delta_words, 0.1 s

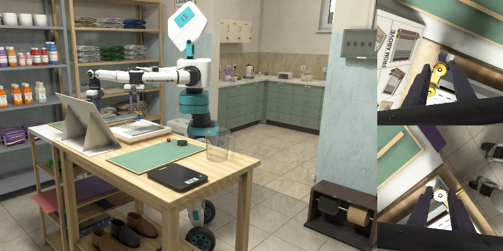R -357 469 2115, 0 100 0, 100 0 -1, 31. L -560 470 1915, 0 100 -1, 24 1 97, 37. Base. Camera 572, 0 26 96, 100 -1 0

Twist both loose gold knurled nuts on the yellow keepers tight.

R right 0 L open 1 B500500500
